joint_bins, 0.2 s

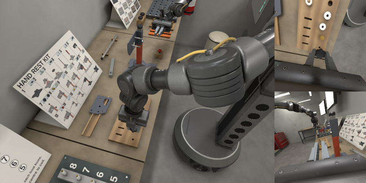R joints 60 32 -100 82 11 39 -118, 538 -10 225, 1 100 0, 100 -1 0, 10. L joints 89 58 -123 82 -56 4 29, 487 523 105, 0 0 -100, -100 -5 0, 31. Torso joints 875. Base. Camera 364 856 771, 20 -61 -77, -95 -33 1

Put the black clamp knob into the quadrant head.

128 128 128 128 128 128 128 23 137 131 131 139 117 126 134 34 128 128 128 128
